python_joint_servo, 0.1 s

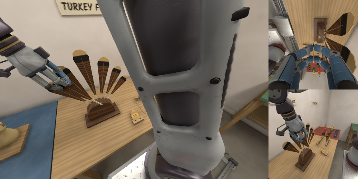R joints -40 15 94 -16 85 44, 668 248 369, 1 -35 -94, 100 0 1, 0, tips 18 -4 146, 18 7 145, -18 6 146, -18 -5 146. Torso joints 430. Base. Camera 276 147 590, 65 -38 -65, -51 -86 0
arm.servo_j([-0.706, 0.263, 1.639, -0.274, 1.475, 0.767])
arm.gripper.move(0.000)
arm.move_thumb(0.018, -0.004, 0.146)
arm.move_index(0.018, 0.007, 0.145)
arm.move_middle(-0.018, 0.006, 0.146)
arm.move_ring(-0.018, -0.005, 0.146)
torso.move(0.430)
base.move(0.000, 0.000, 0.000)

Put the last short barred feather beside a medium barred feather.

arm.servo_j([-0.770, 0.363, 1.546, -0.298, 1.530, 0.829])
arm.move_thumb(0.018, 0.023, 0.128)
arm.move_index(0.018, -0.031, 0.117)
arm.move_middle(-0.018, -0.033, 0.116)
arm.move_ring(-0.018, 0.034, 0.116)
